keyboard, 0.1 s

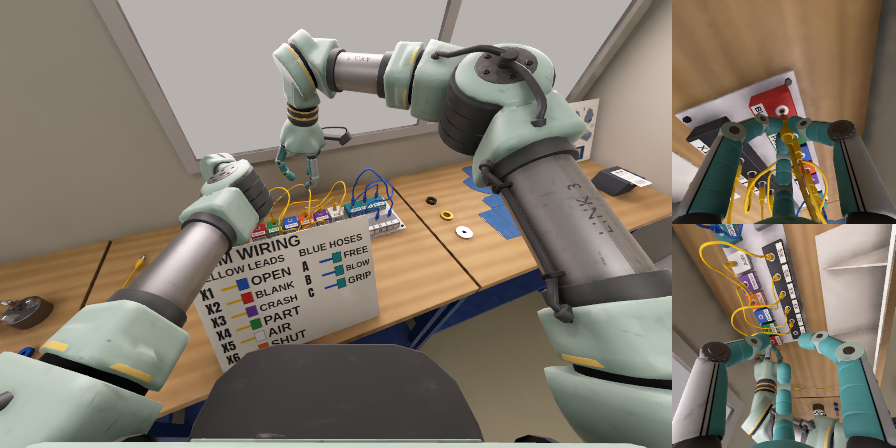R -81 320 471, -11 98 14, -48 7 -87, 39, tips 0 -27 147, 24 14 147, -24 14 147. L -288 565 556, 10 98 15, -52 -7 85, 7, tips 0 13 143, 8 -5 143, -10 -6 142. Base. Head 0 46. Camera 643, 0 72 69, 100 0 0

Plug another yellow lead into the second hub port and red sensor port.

R> x1 L> f4 z14
